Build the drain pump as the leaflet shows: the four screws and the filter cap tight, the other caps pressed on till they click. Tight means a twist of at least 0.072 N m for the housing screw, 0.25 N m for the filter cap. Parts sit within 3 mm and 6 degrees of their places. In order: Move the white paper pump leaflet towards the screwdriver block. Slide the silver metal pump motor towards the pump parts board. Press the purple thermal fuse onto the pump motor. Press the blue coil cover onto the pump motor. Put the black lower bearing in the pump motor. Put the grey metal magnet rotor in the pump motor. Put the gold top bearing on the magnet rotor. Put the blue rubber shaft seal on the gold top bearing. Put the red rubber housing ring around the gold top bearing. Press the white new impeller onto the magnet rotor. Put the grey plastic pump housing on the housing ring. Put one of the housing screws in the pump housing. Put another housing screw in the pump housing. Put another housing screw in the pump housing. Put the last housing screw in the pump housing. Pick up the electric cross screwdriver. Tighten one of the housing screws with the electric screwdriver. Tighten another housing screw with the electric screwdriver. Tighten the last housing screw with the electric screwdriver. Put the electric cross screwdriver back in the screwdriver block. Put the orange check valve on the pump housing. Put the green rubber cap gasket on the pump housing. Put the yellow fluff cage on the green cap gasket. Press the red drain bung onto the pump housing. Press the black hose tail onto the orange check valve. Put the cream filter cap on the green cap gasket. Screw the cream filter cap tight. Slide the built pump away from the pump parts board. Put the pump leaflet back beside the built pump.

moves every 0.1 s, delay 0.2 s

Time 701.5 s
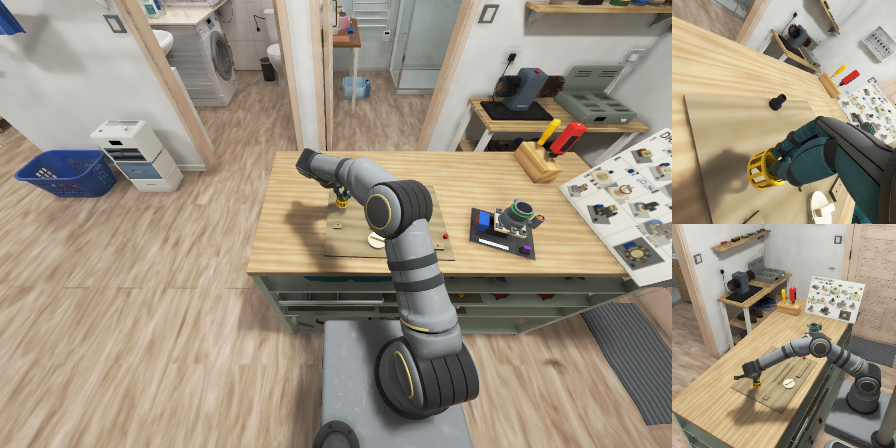C553 R505647387499600500589501545000t512534604i520545606m505546605e524574312 E500553

R563484490499500500500
R564487490
R565488491
R564489491499499500500t502510497i498493498
R563490490
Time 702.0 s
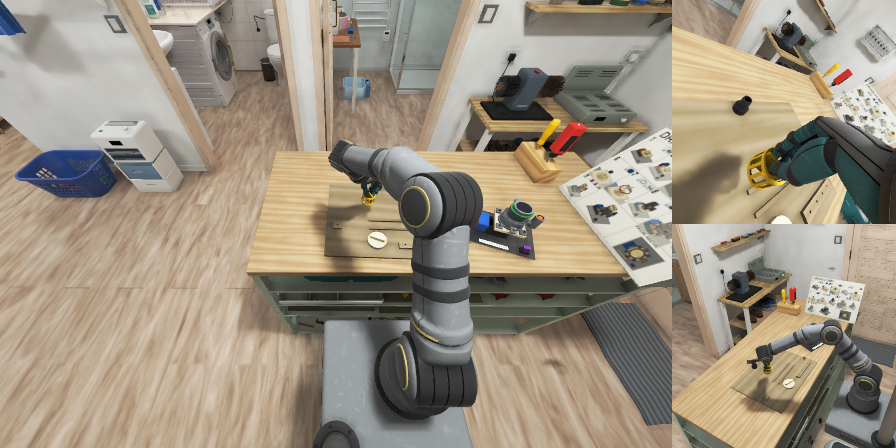C553 R528639384499600500589501545000t512534604i520545606m505546605e535563303 E500553

R562490489
R562490489e519491482
R564490490499500499500
R565491491
R565491491
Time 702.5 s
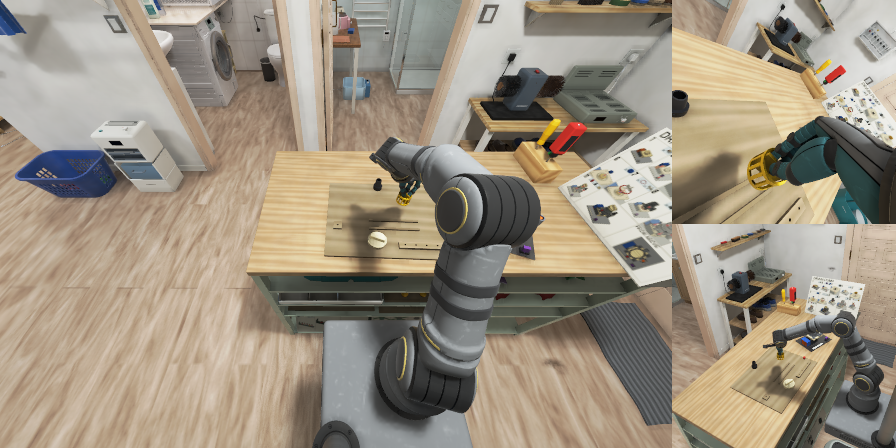C553 R553635380498600499589502546000t512533604i520545606m505546605e544556294 E500553

R565490490
R564489490
R564488491
R564489492
R564491492500499499500
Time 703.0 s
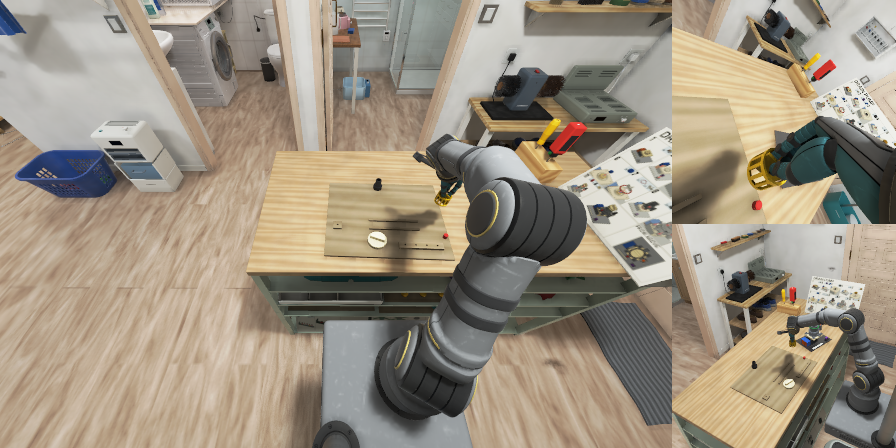C553 R585630375499600498589502546000t512533604i520545606m505546605e551555290 E500553

R564492491
R564491490
R563491489e528511500
R561492490499499500500
R555495491
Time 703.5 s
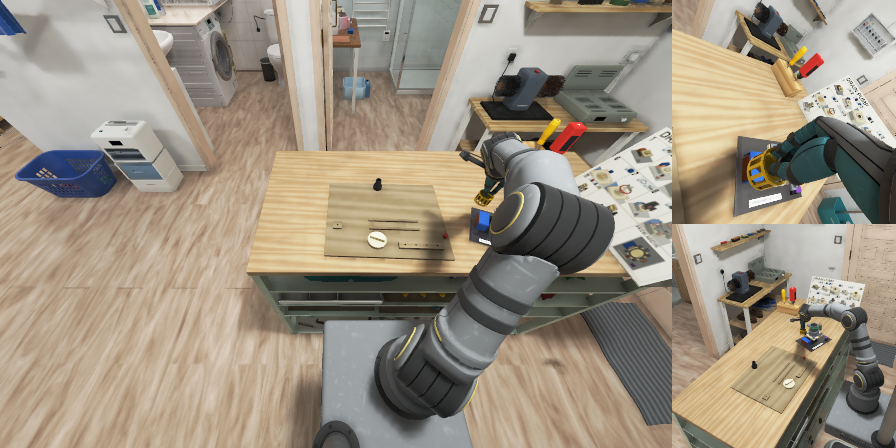C553 R613626371500600498588501547000t512533604i520545606m505546605e560557289 E500553

R548497492
R537502494
R528506495
R517507497
hold
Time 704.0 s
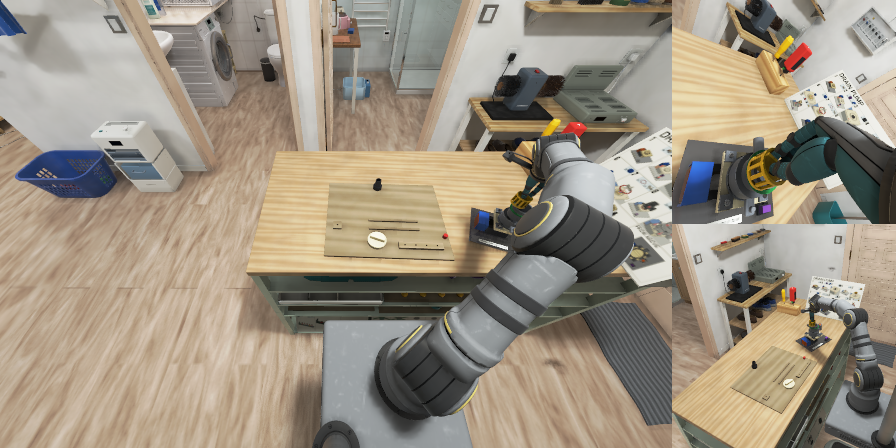C553 R637624367499600497588502548000t512533604i520545606m505546605e571564290 E500553

hold
R500501500
hold
hold
R499500500
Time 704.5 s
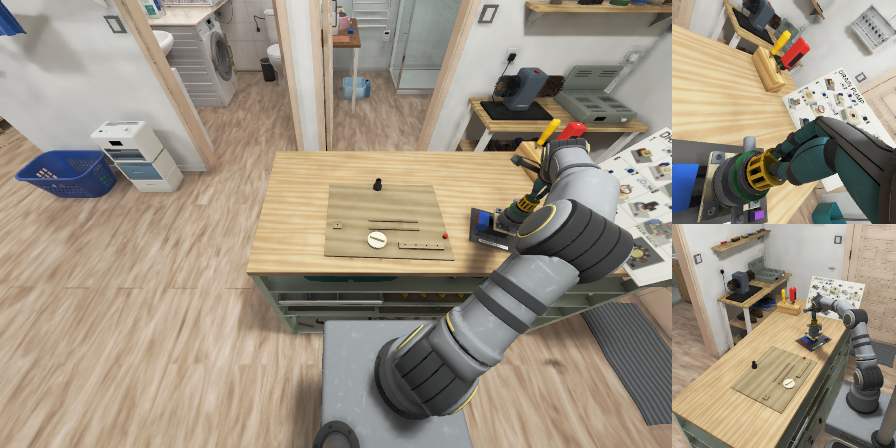C553 R641626366500600497588502548000t512533604i520545606m505546605e573566291 E500553

R498500500
R498501500501500500500
R499502501
R500503501
R500503500
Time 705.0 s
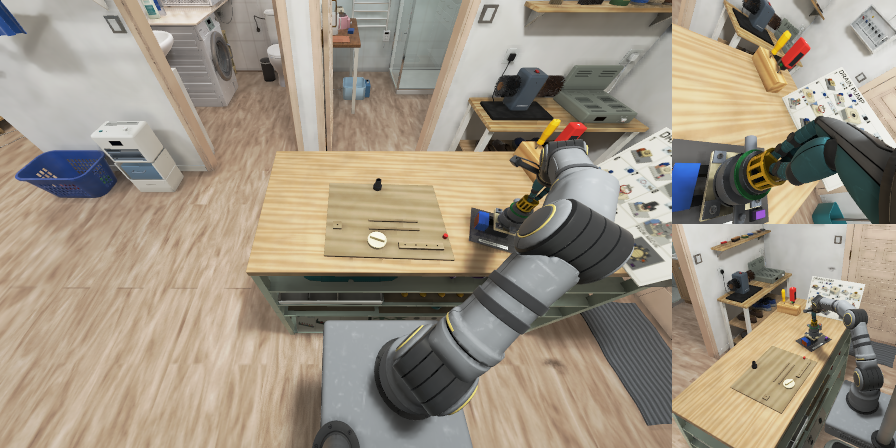C553 R641627366500600497588502548000t512533604i520545606m505546605e573566290 E500553

R499502500
hold
Rt501508497i499495497m500496498
R500500501t501508497i499496498
hold
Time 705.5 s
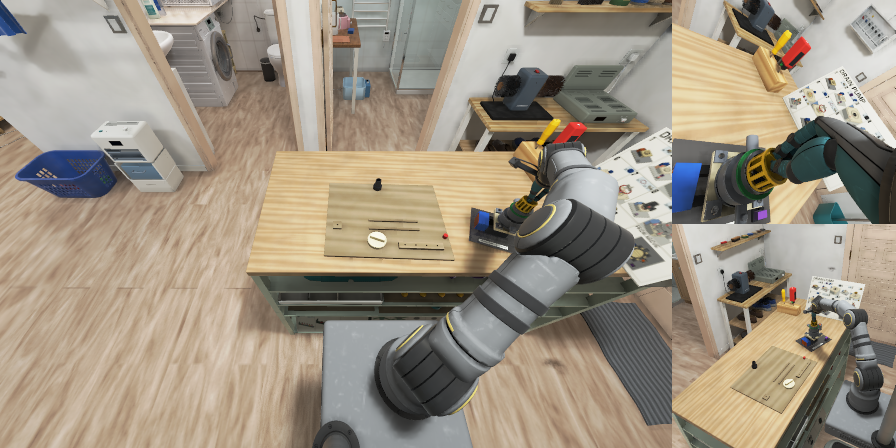C553 R640628366500600498588501548000t513537603i519543605m505544604e573566290 E500553

hold
R500502500
R499506500
R499509500
R499511501
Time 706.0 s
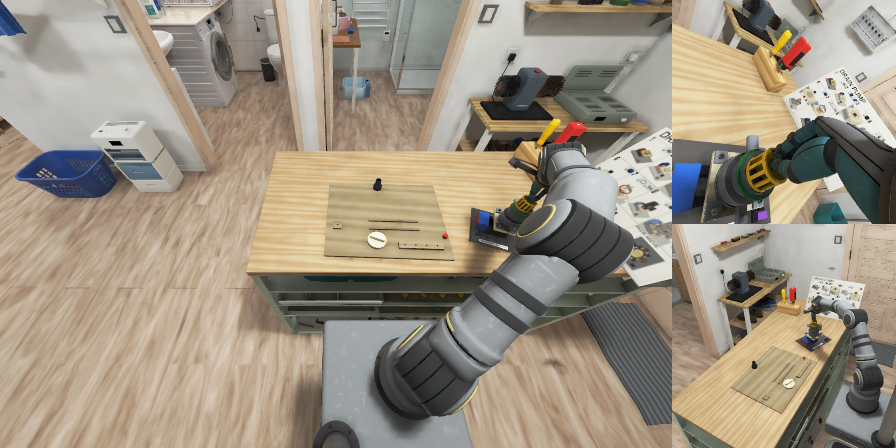C553 R641628367500600498588501548000t513538603i520543605m505544604e573566291 E500553

R499514501
R499515501
R498518501
R498521501
R498522501
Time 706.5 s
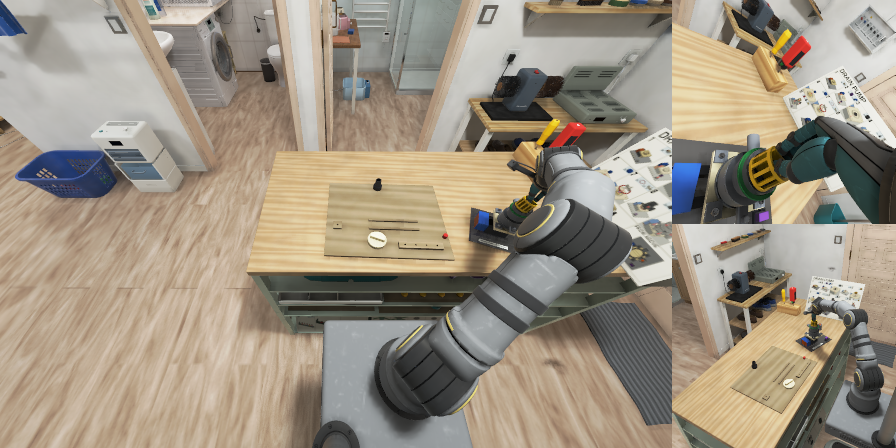C553 R641630367500600499588500548000t512538603i520546606m505547605e574566292 E500553

hold
R499522501
hold
hold
R500518501
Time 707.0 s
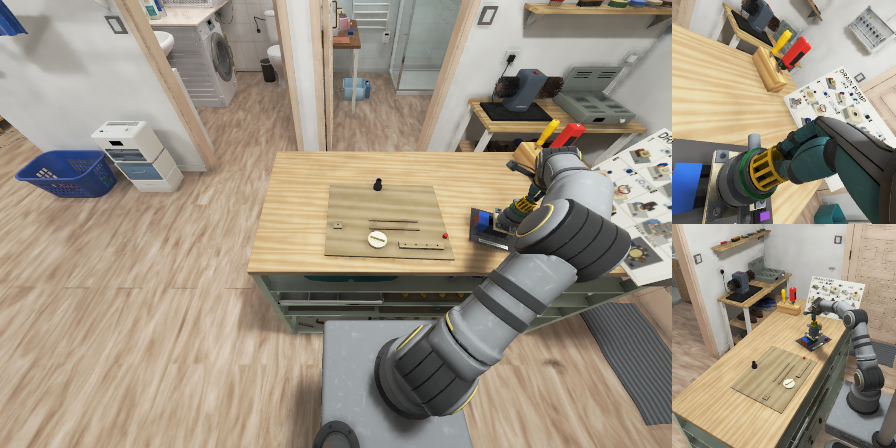C553 R641630368500600499588500548000t511538603i520547606m505548606e574566292 E500553

R500514501
R500510501
R500506501
R500503501
R500501501
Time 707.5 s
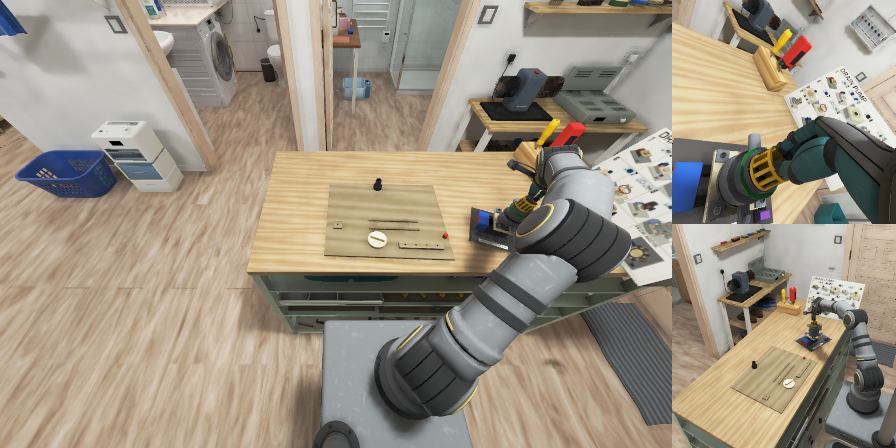C553 R641629367500600499588501548000t511537603i520547606m505548606e574566292 E500553

hold
hold
hold
R499500501500500498500
R498498500500500496500
R496496500501500492500
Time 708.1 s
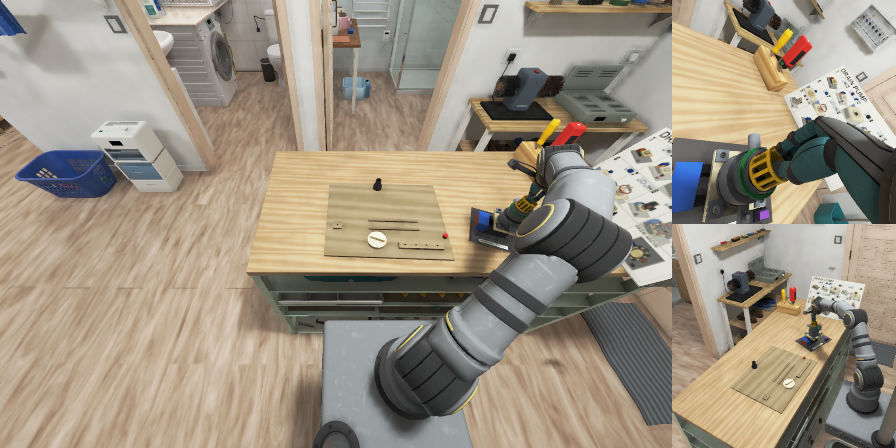C553 R641629367500600498588501548000t512536604i520547606m505548606e573566291 E500553

R495495500501500488500t501507498i499493498m500493498
R495496500501500486500t501506498i499494498m500494498
R496497500501500485500i499495498
R496499501502500485500t501508497
R496499501502500486500e484494504
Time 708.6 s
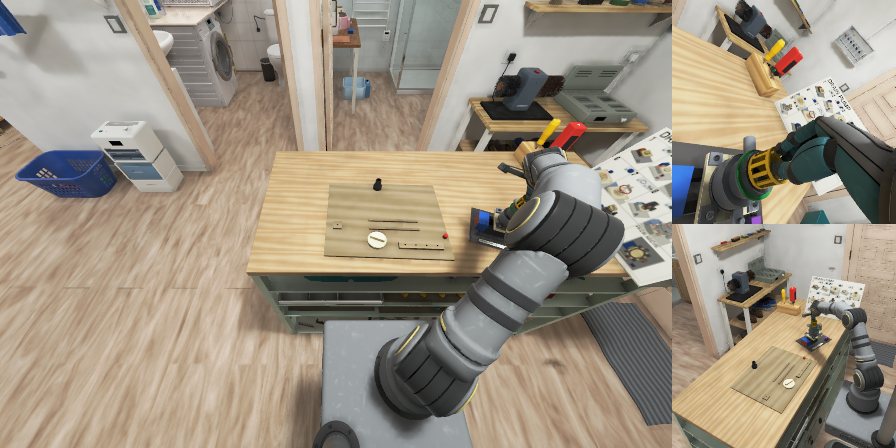C553 R639628366512599499587489548000t512535604i521546606m506547606e568562291 E500553

R497500501501500490500
hold
hold
hold
hold
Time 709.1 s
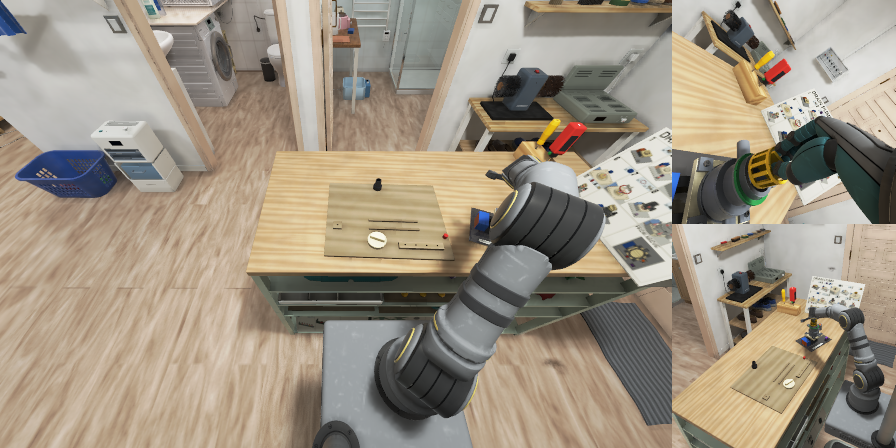C553 R639627367530595501584473547000t512535604i521546606m506547606e561560292 E500553

hold
hold
R499500501
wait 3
R501500501496500502500
R503500501493500503500
R504501501491500504500i499497499
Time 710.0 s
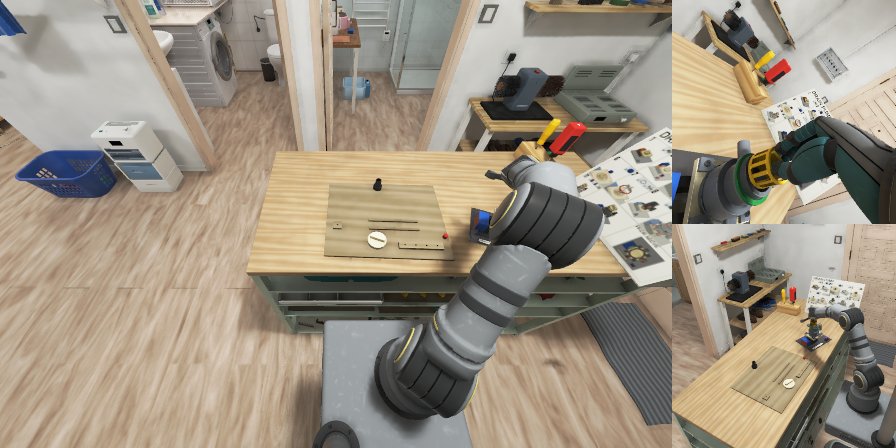C553 R638627367530595501584473547000t512535604i521546606m506547606e561560292 E500553

R504502501492500503500
R502501501494500502500
hold
R500500500
hold
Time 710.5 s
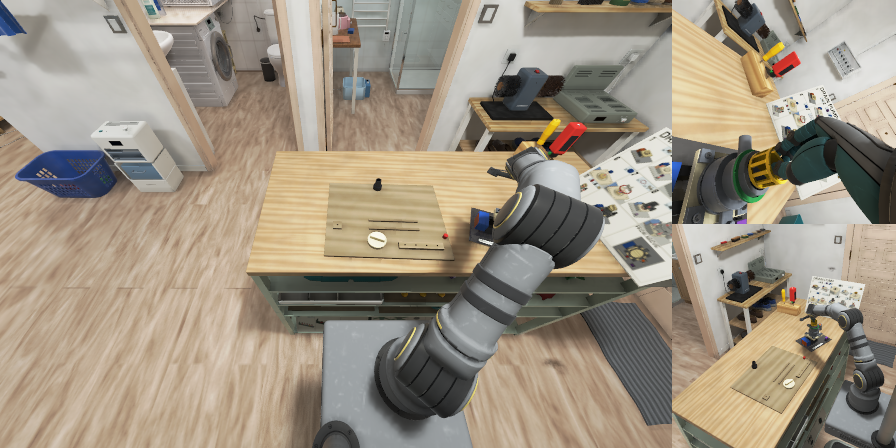C553 R640628367526596491585482550000t512535604i521547606m506547606e565563294 E500553

hold
R501499500501500501500
R502500500501500502500
R501501500
R501502500
R500503500
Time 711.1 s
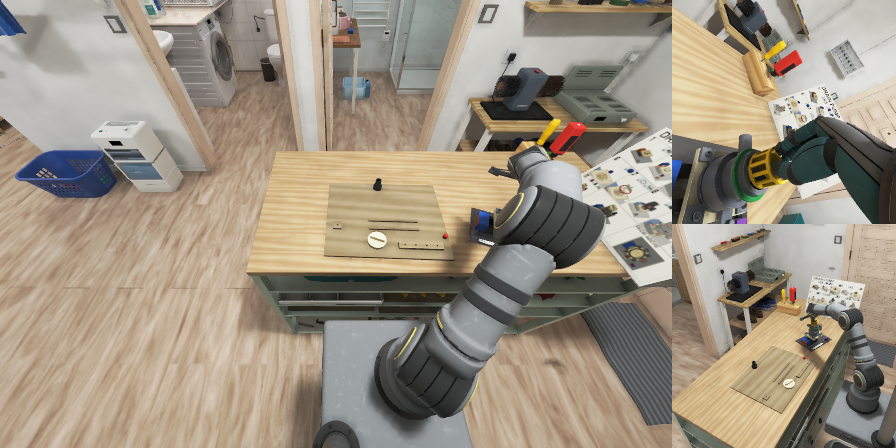C553 R640628367524597491585483550000t512535604i521547606m506547606e565563294 E500553

hold
R500503500
hold
hold
hold
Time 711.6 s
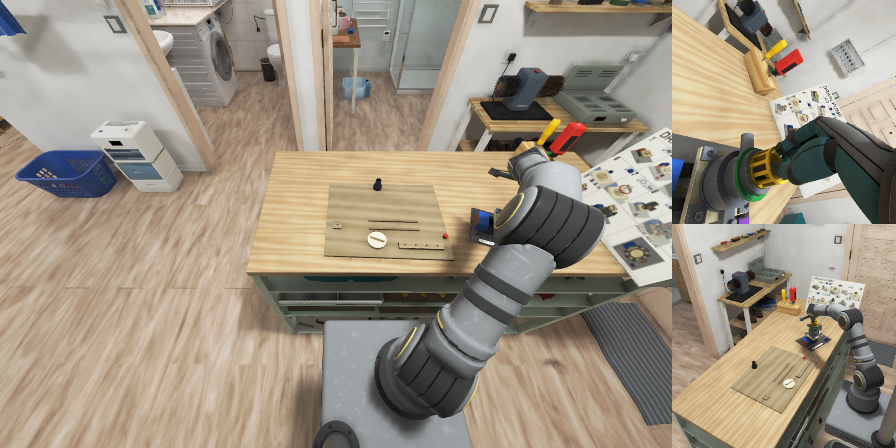C553 R640629367524597491585484550000t512535604i521547606m506547606e565563294 E500553

R500502500
R501505500
R500508501
R500509501
R500509501
R500509500
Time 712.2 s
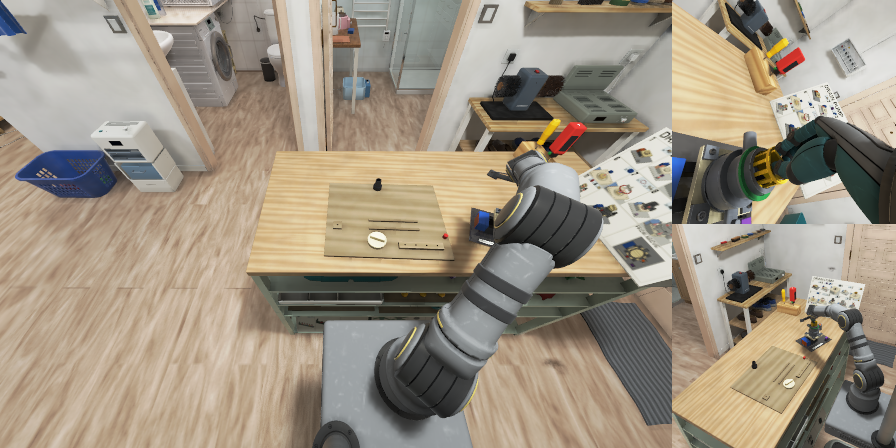C553 R640631367524597491585484550000t512536604i520546606m506546606e566564295 E500553

R500508500
R499508500
R499507500
R500507500
Ri499495499
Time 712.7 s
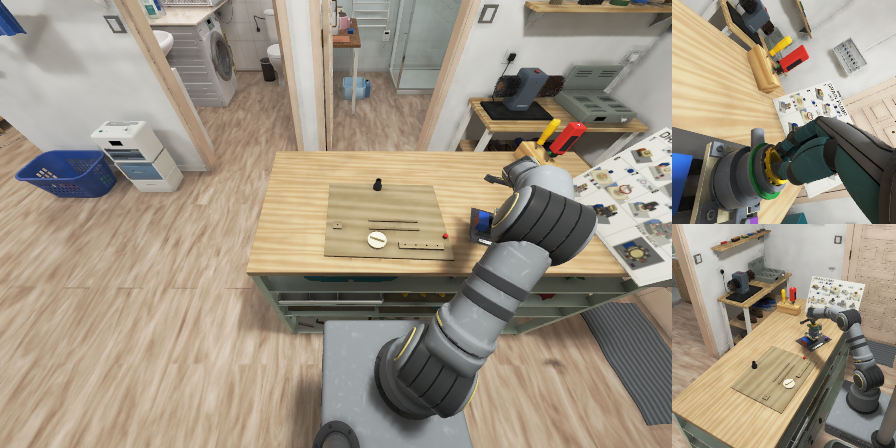C553 R640635367524597491585484550000t512535604i521547606m506547606e566565296 E500553

R500502500
Ri499494498
R500500500t501505498
hold
Rt501505499i499497499m500497499
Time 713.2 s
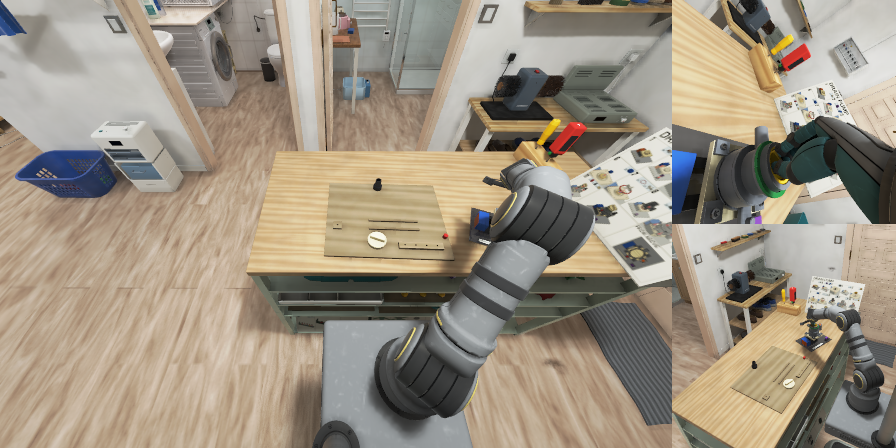C553 R640637367524597491585484550000t512536604i521545606m506546606e566565297 E500553

Rt501503499i499499499m500499499
Rt500501500i500501500m500500499
Rt500500499i500501500m500500499
Rt500499499i500501500m500501499
Rt500498500i500502500m500502500
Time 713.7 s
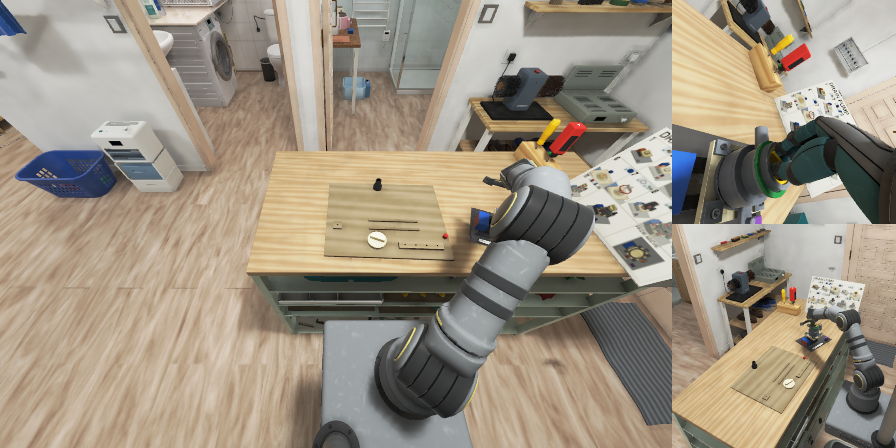C553 R640637367524597491585484550001t512534604i521547606m506548606e566565297 E500553

Rt500498500i500503500m500503500
Rm500502500
R500498500
R499491500t501499501m500499500
R499482500t501499501
